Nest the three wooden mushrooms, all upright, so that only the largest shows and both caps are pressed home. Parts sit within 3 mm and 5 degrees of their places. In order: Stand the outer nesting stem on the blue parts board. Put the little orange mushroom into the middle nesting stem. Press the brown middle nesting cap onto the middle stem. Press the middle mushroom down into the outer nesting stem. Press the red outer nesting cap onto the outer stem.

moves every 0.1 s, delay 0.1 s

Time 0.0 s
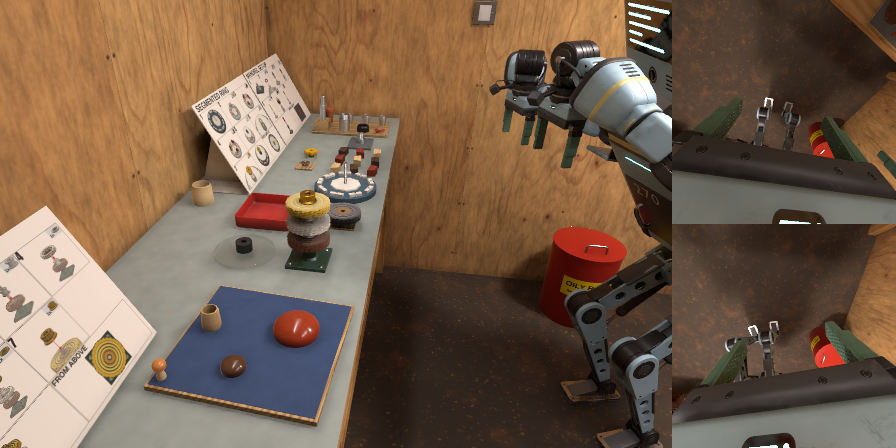C529 R636620598500600500485500599110e662601662 L624601509500600500484500599110e660581450

hold
R500498500 L500498500
R500494500e501495500 L500494500e501494500
R500489500e502489500 L501489500e502489501
R501485500e503484500 L501484500e503484501
R501481500e503481500 L501481500e504481502
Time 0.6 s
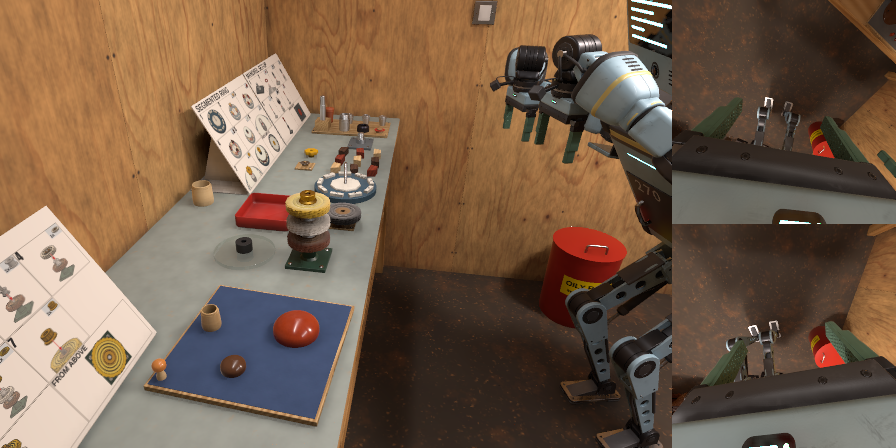C529 R636617598500600500485500599110e662598662 L625598509500600500484500599110e660578450

R500476500500500501500e501479498 L500476501500500501500e504478503
R500474500e501478498 L500474500e504477504
R500476500e501478498 L500476500e504477503
R500480500e502480499 L500480500e503480502
R500480500e502480499 L500480500e503480502
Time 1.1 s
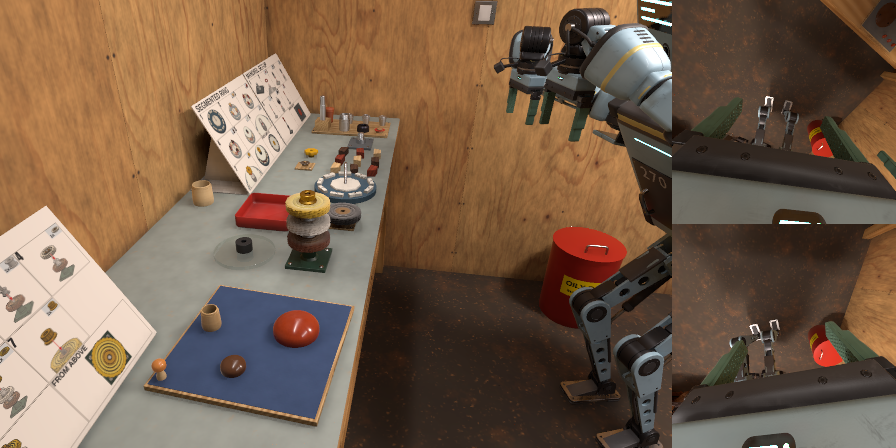C529 R636604598500600500485500599110e663587661 L625585510499600500484500599110e662567452

R500480500e502480499 L500480500e503480502
R500481500e502481500 L500482500e503481501
R500480500e502479500 L500480500e503479502
R500478500e502478499 L500478500e503478502
R500477500e502477499 L500476500e504477502
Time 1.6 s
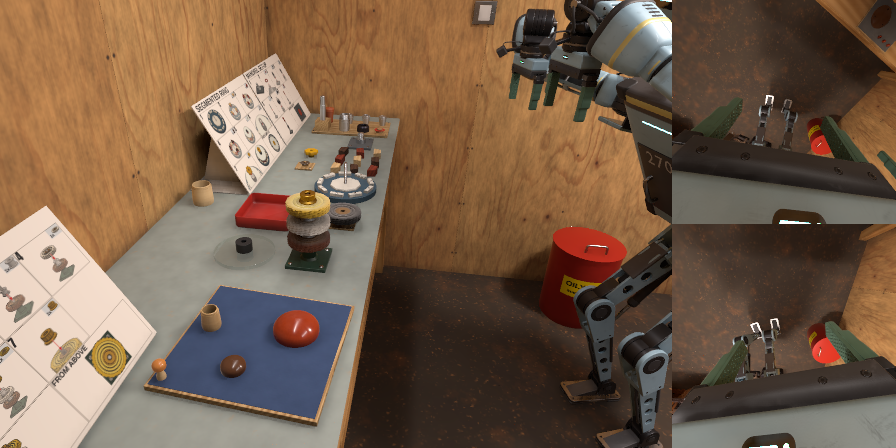C529 R636593598500600500485500599110e664576661 L625574510499600500484500599110e664556453

R500477500e503477499 L500476500e504477502
R500477500e503477499 L500477500e504477502
R500477500e503477499 L501477500e504477502
R500477500500500501500e504477500 L501477500500500501500e504477502
R500477500e503477499 L501476500e505477503
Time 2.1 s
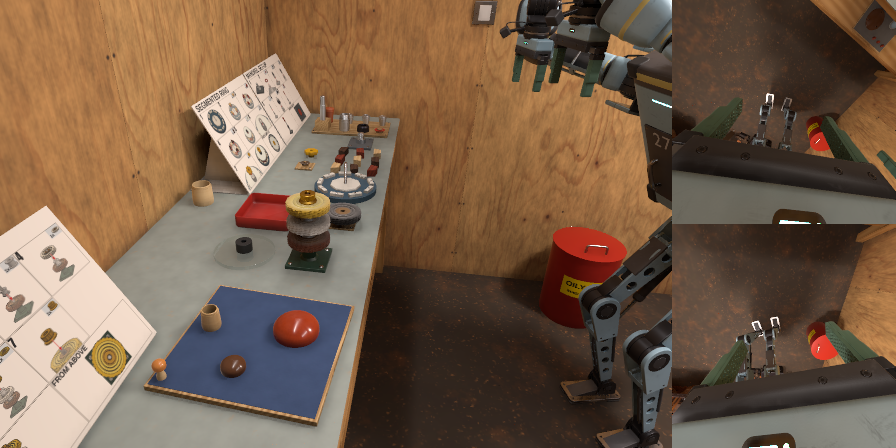C529 R636580598500600500484500599110e665564660 L625561510499600500484500599110e666543454

R501479500e503480499 L500479500e504480503
R501480500e503480499 L500480500e504480504
R500479500e504479499 L500479500e505478504
R500481500e504481498 L500482500e505480503
R500480500e505480498 L500481500e506480505
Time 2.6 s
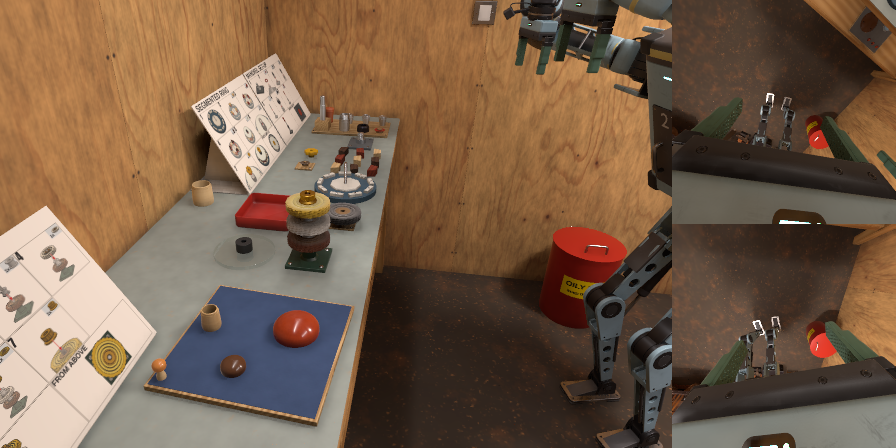C529 R636569598499600500484500599110e667552659 L625550510498600500484500599110e669532456

R500481500e506479498 L499481500e508479506
R499486500500500499500e508479499 L499486500e509480505
R499493500e507485499 L499494500500500499500e507487505
R499499500500500499500 L498500500
R498502500 L497503500500500499500
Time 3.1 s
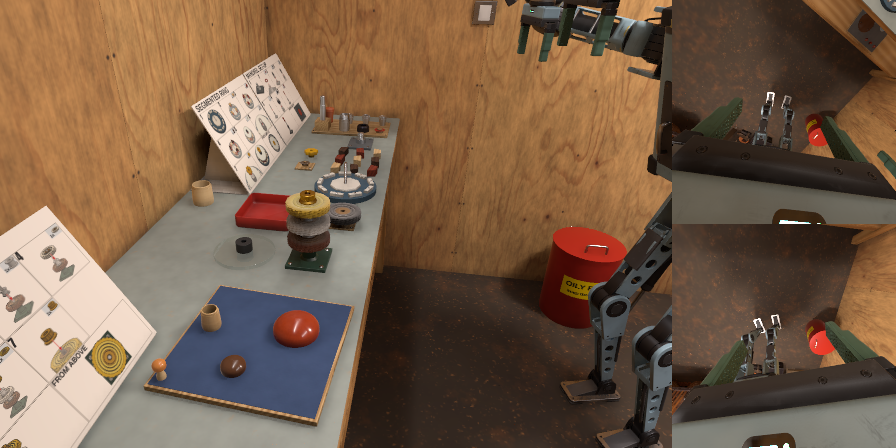C529 R636562598500600500484500599110e670542659 L625543510499600500484500599110e673522458

hold
hold
hold
hold
B501500501
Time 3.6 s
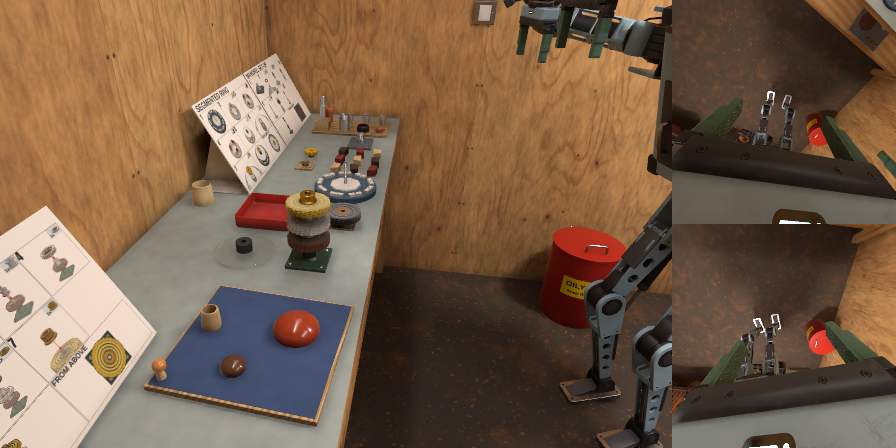C529 R636562598500600500484500599110e670542658 L624544510500600500484500599110e672523459

B505500502
B511501505
B518502508
B524502511
B530503513
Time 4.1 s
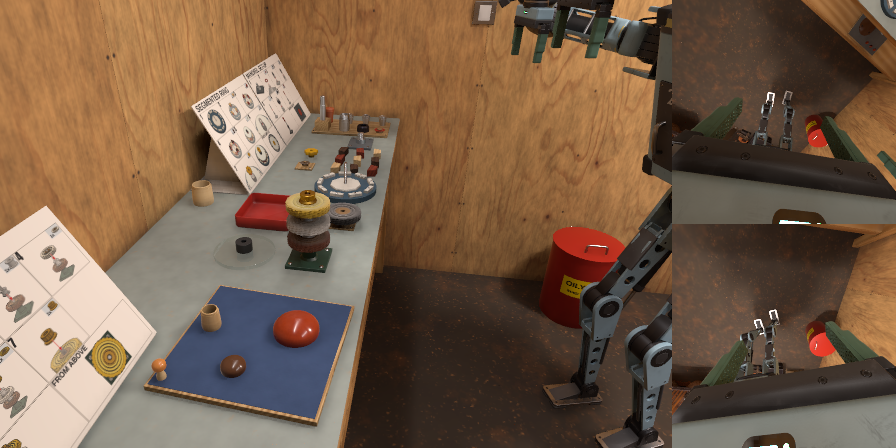C529 R630562595500600500483500598110e664542656 L620543506499600500483500598110e670522457

B535503515
B540504518
B545505520
B550505522
B555505524
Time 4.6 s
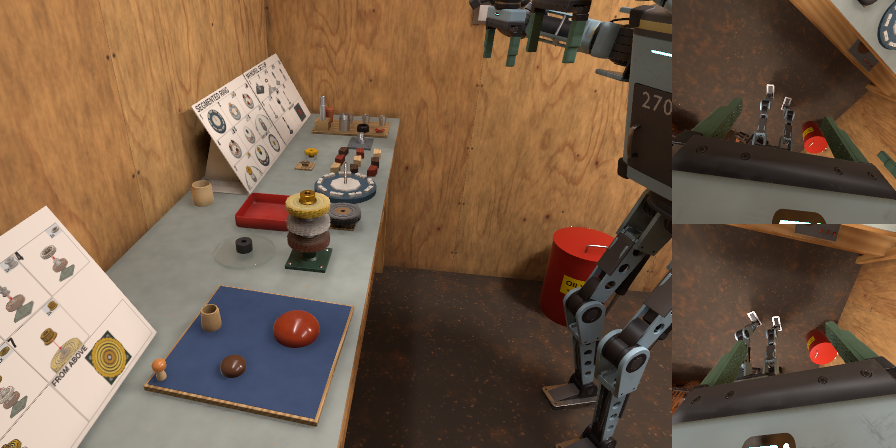C529 R606562582500600500476500597110e638542646 L602543493499600500476500597110e656522447

B558506526
B562507528
B564507529
B567507530
L500500499 B570508531
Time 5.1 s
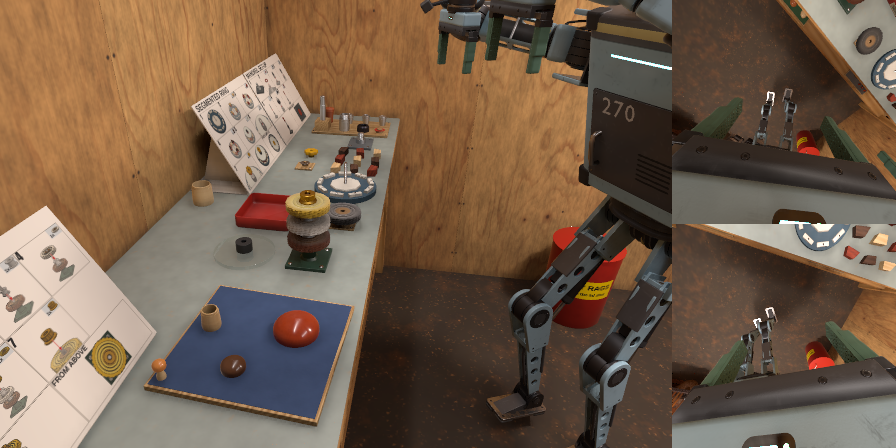C529 R570562558500600500467500594110e598542626 L576543469500600500467500594110e634522430

B572508532
B573508533
B574508533
B574508533
B574508533
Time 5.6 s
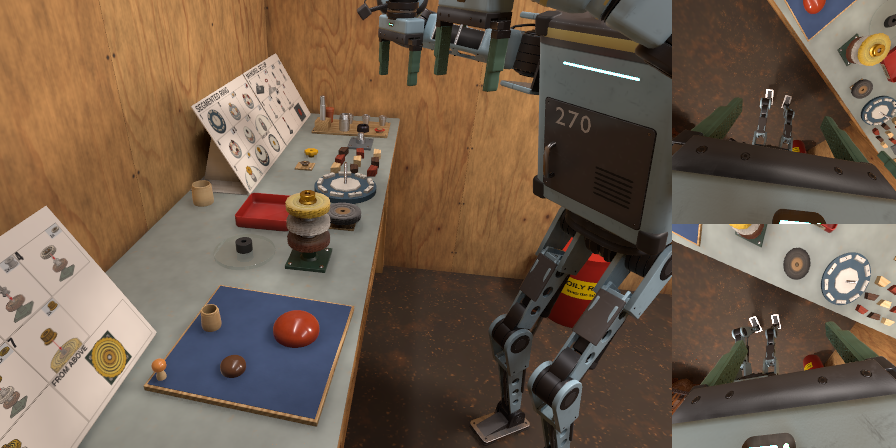C529 R532562525500600500455500589110e551542596 L548543437500600500455500589110e611522406

B573509533
B572509533
B570508532
B568507530
B566507529
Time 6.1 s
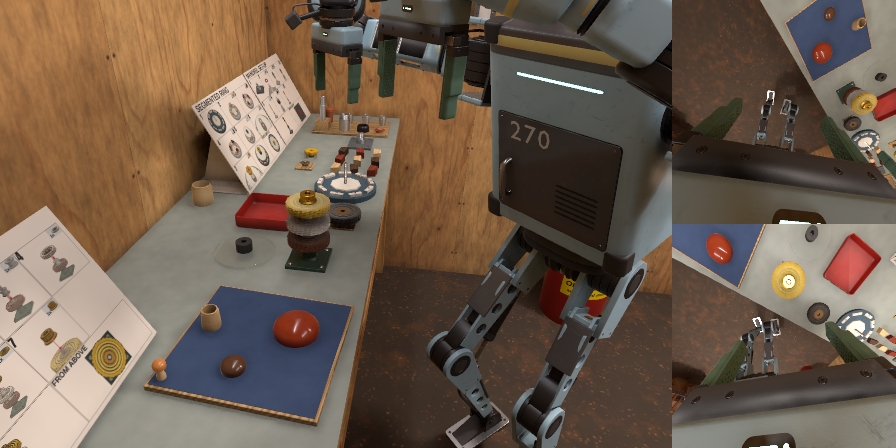C529 R498562487500600500445500583110e508542560 L524543402500600500445500583110e591522379

B563506528
B559506527
B555506525
B551505523
B546505520
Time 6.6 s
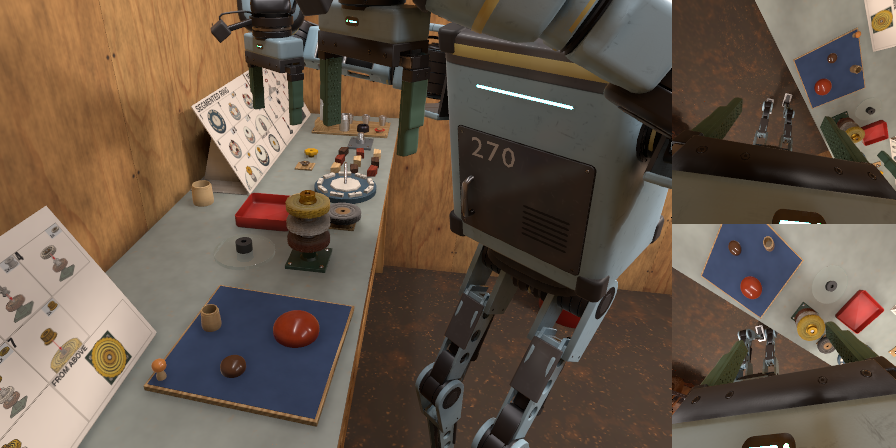C529 R473562454500600500437500577110e475542526 L508543371500600500437500577110e576522354

R501500501 B541504518
B536503516
B530503514
B525502511
B519502508
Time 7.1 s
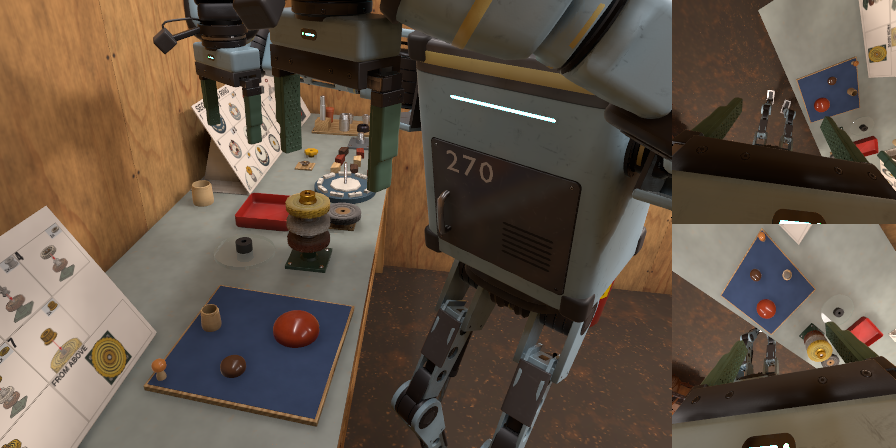C529 R459562432500600500432500573110e456542503 L499544352500600500432500573110e568522338

B513501506
B507501503
hold
hold
hold
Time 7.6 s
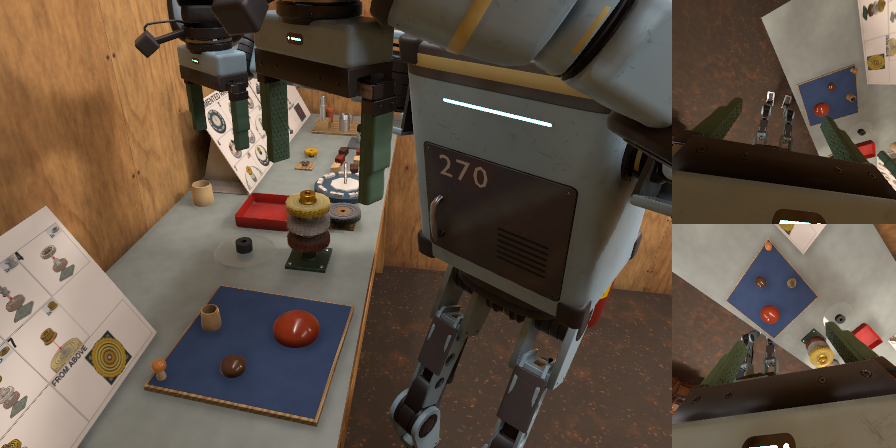C529 R457562426500600500431500572110e451542495 L498543347500600500431500572110e566522333

hold
hold
R496508513500505502480e504499517
R492516529500510504500
R488522541500514506500
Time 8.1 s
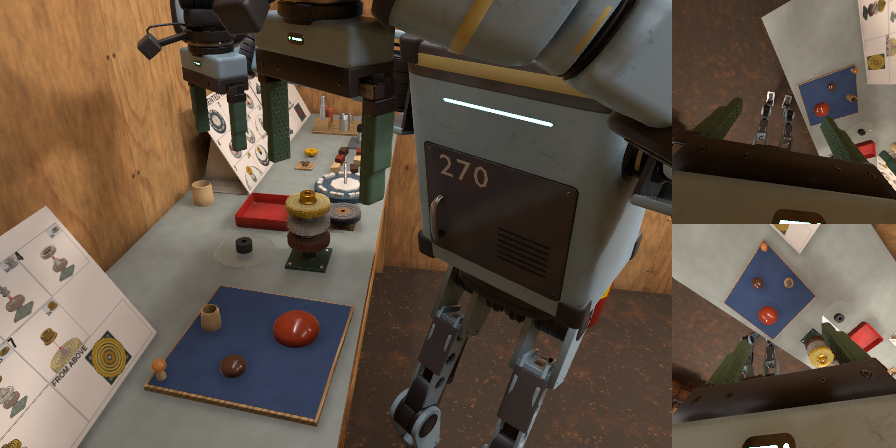C529 R456564430498600500435499576093e451542498 L498543347500600500431500572110e566522333

R486526546500516507500
R484527546500518507500
R483526545500518507500
R484525545501517507500
R484525547501517508500
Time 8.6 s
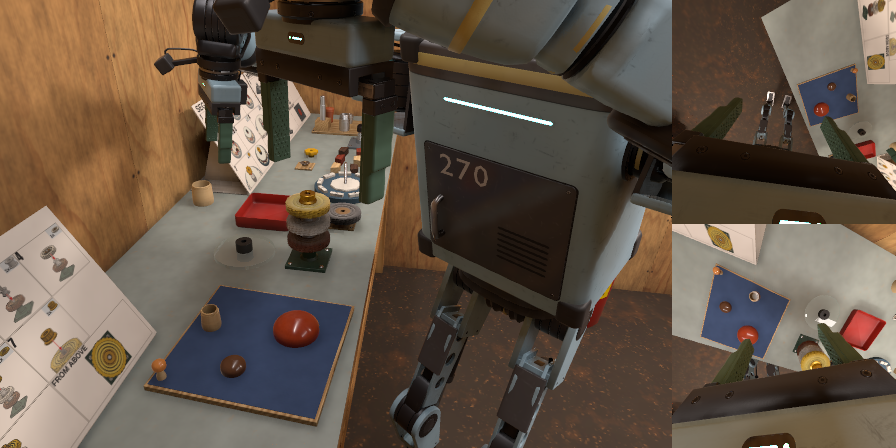C529 R447578454486599502461492592090e460548523 L498543347500600500431500572110e566522333

R483526548500517508500
R482527548500517507500
R481528548500517507500e534504533
R481528547501517508500
R484527547500518508500
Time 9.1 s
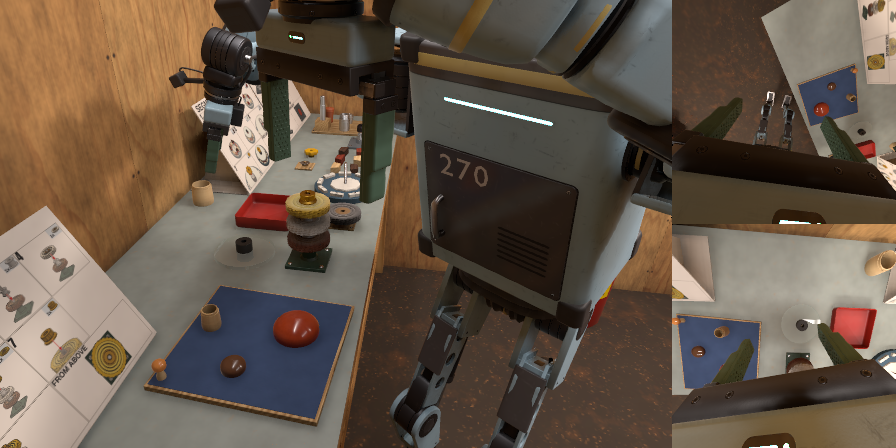C529 R438593480475596509494489599090e478551545 L498543347500600500431500572110e566522333

R486526547500518507500
R485525548500517507500
R484525549501517508500e526499515
R484524549501517508500e522500511
R485524548500518508500e519499509
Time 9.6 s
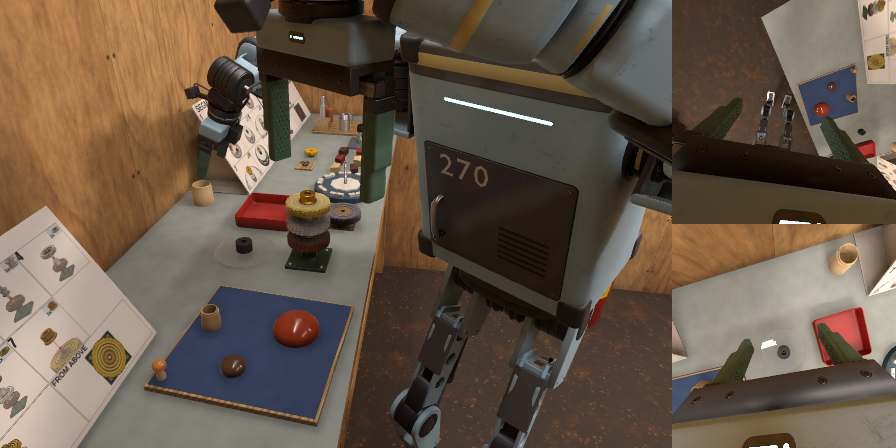C529 R429607506466592520527490596090e494550555 L498543347500600500431500572110e566522333

R485524548500517507500e514499506
R482524548500517508500e509501504
R482525548500517508500e505502502
R483525548500518508500e502503501
R484527546501517507500e497504499
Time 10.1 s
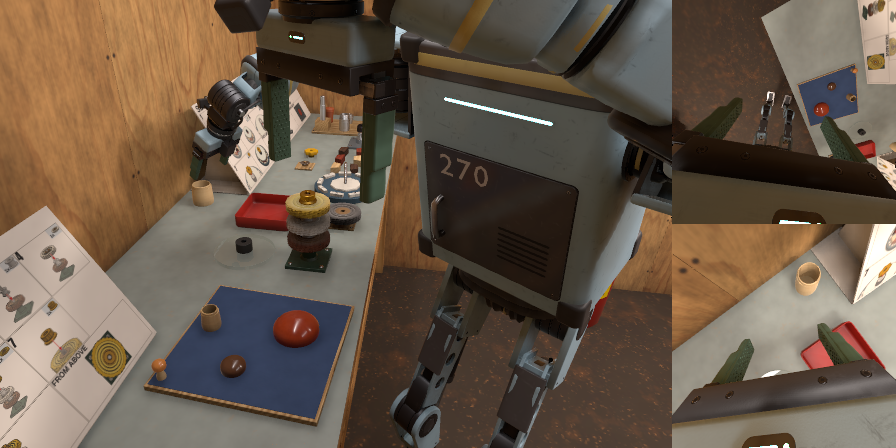C529 R420620532462587531558496582090e500550559 L498543347500600500431500572110e566522333

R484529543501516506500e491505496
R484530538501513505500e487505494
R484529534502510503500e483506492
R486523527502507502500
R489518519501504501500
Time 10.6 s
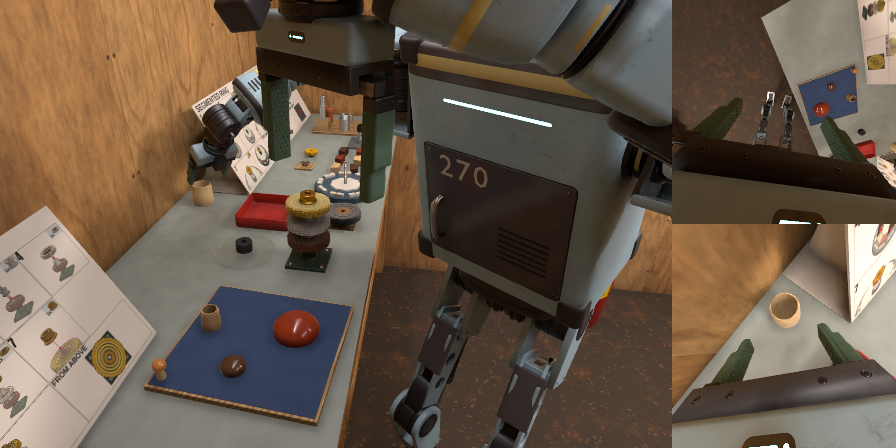C529 R412635554464583543576500565090e495553556 L498543347500600500431500572110e566522333

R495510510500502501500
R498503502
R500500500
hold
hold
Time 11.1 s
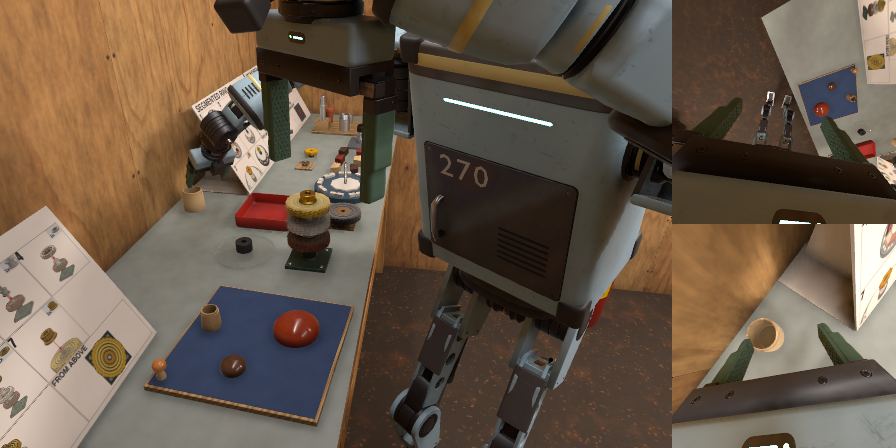C529 R410639557464582544578500563090e492554554 L498543347500600500431500572110e566522333

hold
hold
R493501496500495500500
R486502493501490500500
R482503491501487500500
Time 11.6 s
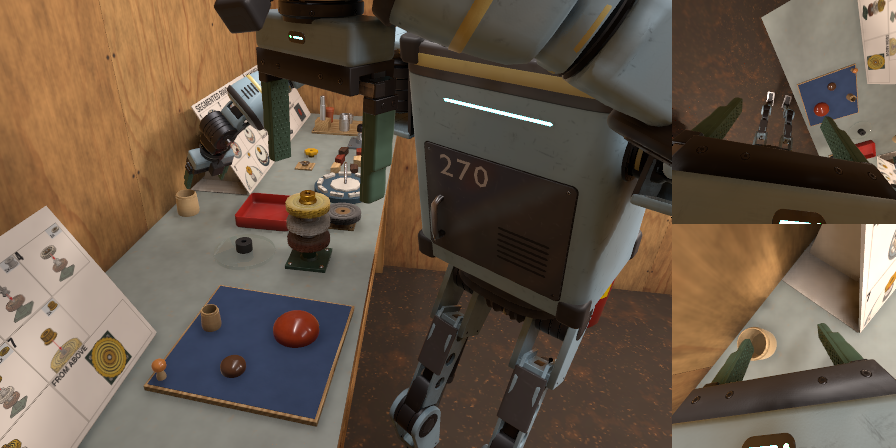C529 R408639556462582542575500566090e491554554 L498543347500600500431500572110e566522333

R483505492500487500500
R487510496500491500500
R491516500500496500500
R494520503
R496523506
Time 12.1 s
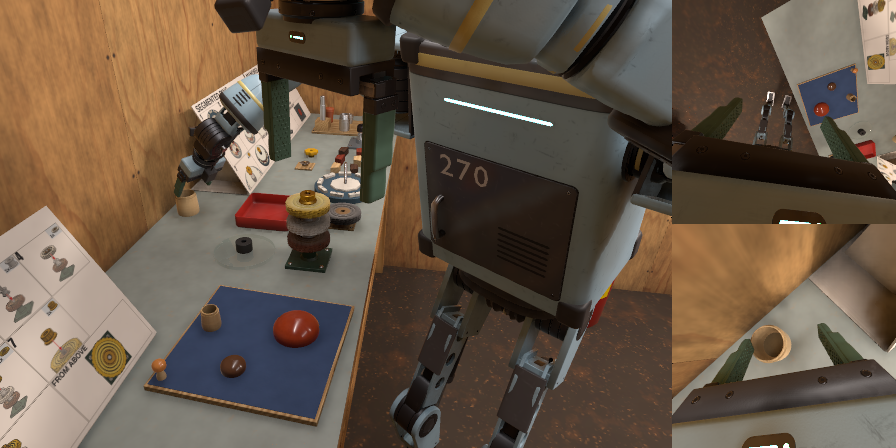C529 R400643553455582536563501577090e486554551 L498543347500600500431500572110e566522333

R497530510
R498535511
R502534513
R506531516
hold
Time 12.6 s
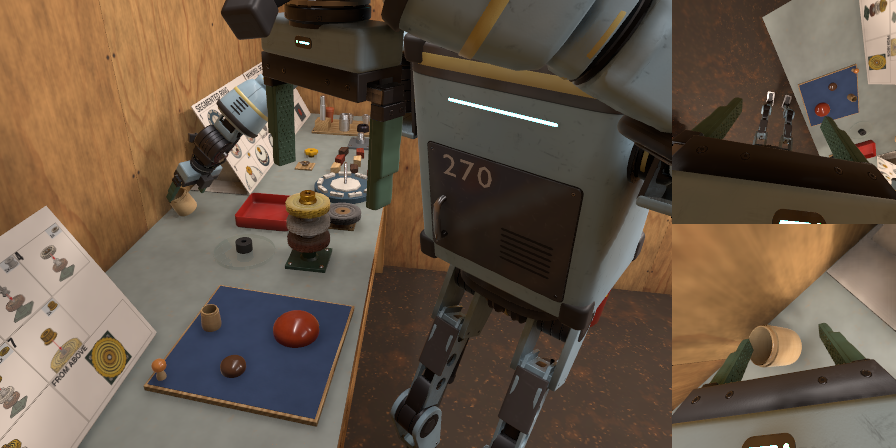C529 R396647551448580529561512578093e482555548 L499544346500600500431499572110e566523333

hold
R512525521509503489507
hold
hold
R514519520
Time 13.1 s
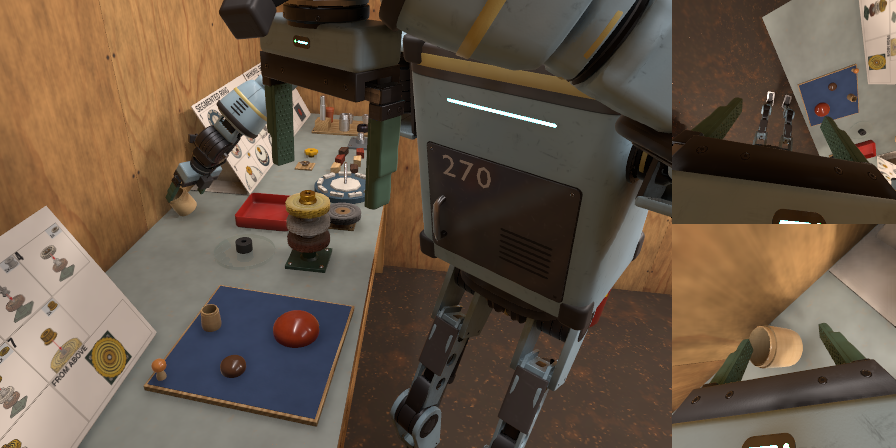C529 R396647551447580529561513578093e482555548 L499544346500600500431499572110e566523333

R516513519
R515508516
R512504512
R507502507
R503498503504501494514
